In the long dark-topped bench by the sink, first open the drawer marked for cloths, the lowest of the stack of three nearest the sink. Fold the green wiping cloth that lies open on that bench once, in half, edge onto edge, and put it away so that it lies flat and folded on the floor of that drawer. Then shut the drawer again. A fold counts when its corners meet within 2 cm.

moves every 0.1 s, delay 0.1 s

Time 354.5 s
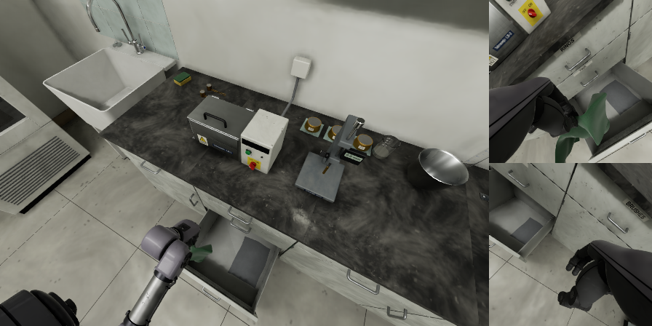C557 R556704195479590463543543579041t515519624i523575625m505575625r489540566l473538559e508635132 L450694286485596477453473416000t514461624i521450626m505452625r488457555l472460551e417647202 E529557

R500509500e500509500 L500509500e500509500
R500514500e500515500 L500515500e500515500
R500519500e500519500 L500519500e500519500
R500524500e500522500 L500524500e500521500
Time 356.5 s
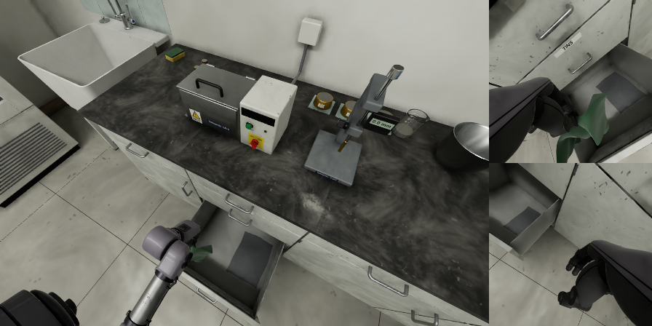C557 R556705195479590463543543579041t515519624i523575625m505575625r489540566l473538559e508636132 L450696286485596477453473416000t514461624i521450626m505452625r488457555l472460551e417647202 E529557

R500519500e500521500 L500519500e500521500
R500516500e499520499 L500515500e500521500
R500511500e499515499 L500510500e500517500
L500504500
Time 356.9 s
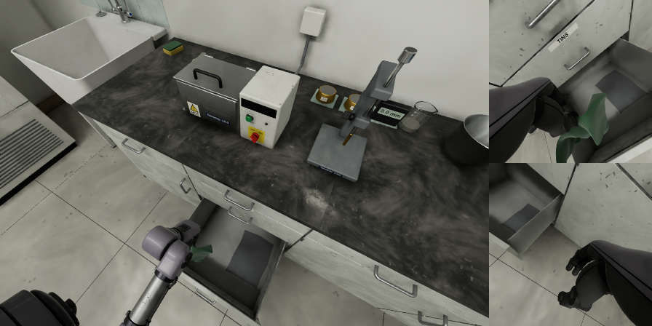C557 R556704195479590463543543579041t515519624i523575625m505575625r489540566l473538559e508635132 L450695286485596477453473416000t514461624i521450626m505452625r488457555l472460551e417647202 E529557

hold
L500501500
hold
hold
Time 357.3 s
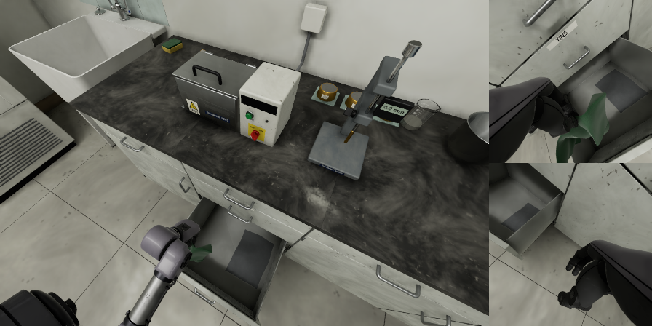C557 R556704195479590463543543579041t515519624i523575625m505575625r489540566l473538559e508635132 L450694286485596477453473416000t514461624i521450626m505452625r488457555l472460551e417647202 E529557

hold
R500501500
R500504500e500504500 L500503500e500504500
R500508500e500509500 L500509500e500509500
R500514500e500515500 L500514500e500515500
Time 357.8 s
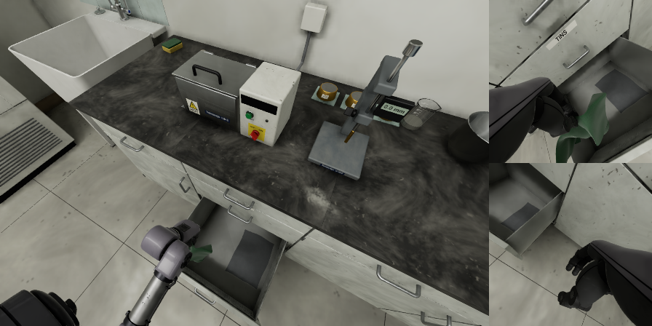C557 R556704195479590463543543579041t515519624i523575625m505575625r489540566l473538559e508635132 L450695286485596477453473416000t514461624i521450626m505452625r488457555l472460551e417647201 E529557

R500519500e500519500 L500519500e500519500
R500524500e500522500 L500524500e500521500
R500526500e500522501 L500527500e500522500
R500526500e500522501 L500525500e500521500
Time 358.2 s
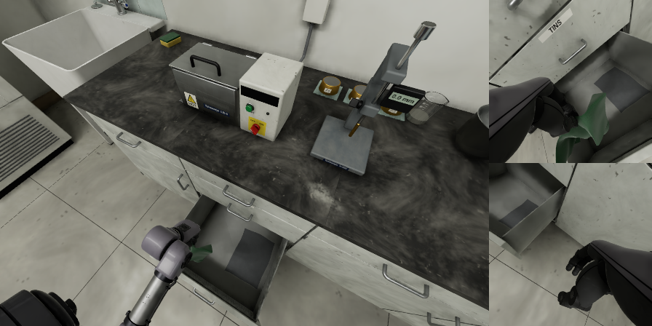C557 R556705195479590463543543579041t515519624i523575625m505575625r489540566l473538559e508634132 L450695286485596477453473416000t514461624i521450626m505452625r488457555l472460551e417646202 E529557

R500523500e500521500 L500522500e500521500
R500521500e500521500 L500521500e500521500
R500522500e500522500 L500522500e500522500
R500520500e500521500 L500521500e500522500
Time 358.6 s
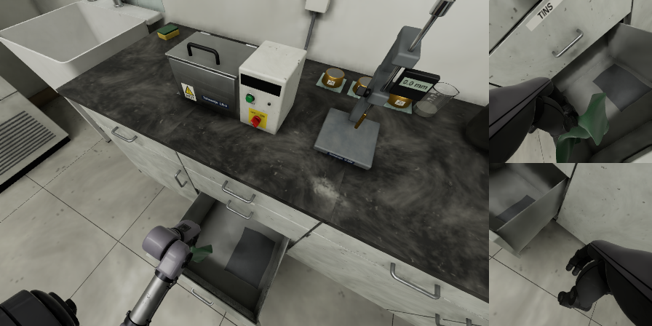C557 R556705195479590463543543579041t515519624i523575625m505575625r489540566l473538559e508634132 L450696286485596477453473416000t514461624i521450626m505452625r488457555l472460551e417646201 E529557

R500521500e500521500 L500521500e500522500
R500521500e500521500 L500521500e500521500
R500522500e500521500 L500521500e500522500
R500520500e500521500 L500521500e500521500
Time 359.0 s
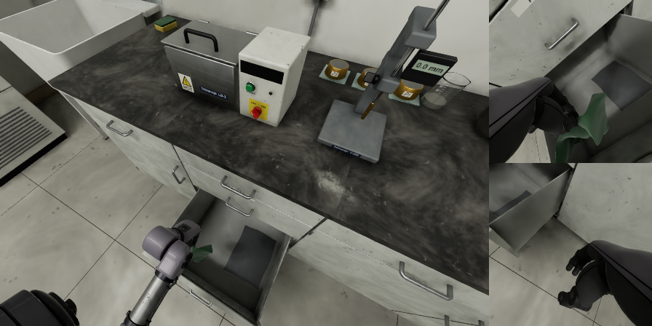C557 R556705195479590463543543579041t515519624i523575625m505575625r489540566l473538559e508634132 L450696286485596477453473416000t514461624i521450626m505452625r488457555l472460551e417646201 E529557

R500521500e500521500 L500521500e500521500
R500520500e500521500 L500520500e500521500
R500521500e500521500 L500521500e500521500
R500522500e500521500 L500522500e500522500
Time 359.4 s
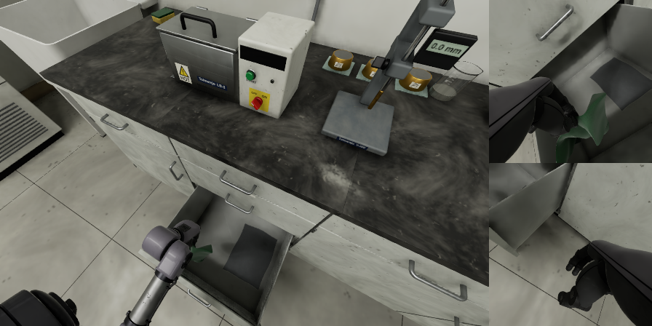C557 R556705196479590463543543579041t515519624i523575625m505575625r489540566l473538559e508634132 L450696286485596477453473416000t514461624i521450626m505452625r488457555l472460551e417646201 E529557

R500521500e500521500 L500521500e500521500
R500521500e500521500 L500521500e500522500
R500519500e500521500 L500519500e500522500
R500516500e499520499 L500515500e500522501
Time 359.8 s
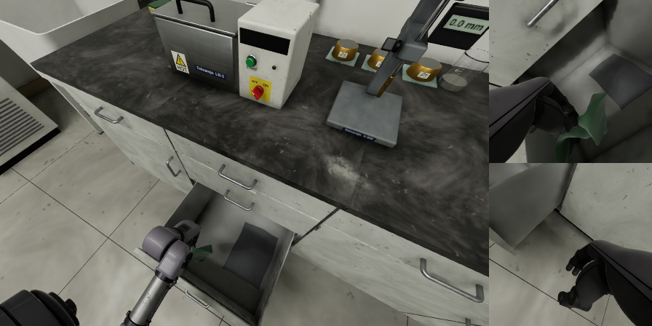C557 R556705196479590463543543579041t515519624i523575625m505575625r489540566l473538559e508634132 L450696286485596477453473416000t514461624i521450626m505452625r488457555l472460551e417646201 E529557

R500511500e499515499 L500510500e500517501
L500505500
R500501500
hold
